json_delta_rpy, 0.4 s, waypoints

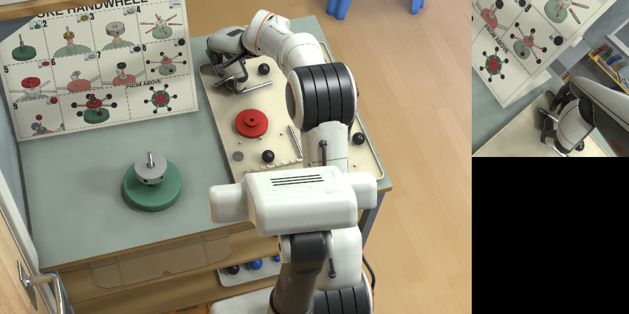R 737 -21 903, -7 -2 -100, 96 26 -7, 8, tips 24 46 155, 25 88 156, 9 62 106, -14 57 94, -31 56 85. Base. Camera -352 344 2333, 51 -19 -84, -30 -95 3

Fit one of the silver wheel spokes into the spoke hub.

{"arm": {"position": {"x": 0.1, "y": 0.1, "z": 0.0}, "grip": 0.00, "thumb": {"thumb_x": 0.0, "thumb_y": 5.0, "thumb_z": 0.0}, "index": {"index_x": 0.0, "index_y": -4.2, "index_z": 0.0}, "middle": {"middle_x": 0.6, "middle_y": 0.1, "middle_z": -0.2}, "ring": {"ring_x": 0.0, "ring_y": -0.1, "ring_z": -0.1}, "little": {"little_x": 0.2, "little_y": 0.1, "little_z": 0.1}}, "base": {"forward": 0.0, "left": 0.1, "turn_left": 0.0}}
